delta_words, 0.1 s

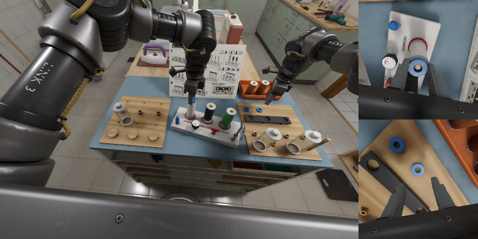R 472 484 493, 0 100 0, 50 0 87, 46. L 58 421 431, 0 100 0, 33 0 94, 32. Camera 1465, 0 80 60, 100 0 0

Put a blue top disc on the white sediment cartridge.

R right 0 tipaway 0 L left 1 near 1 tipaway 0 close 31
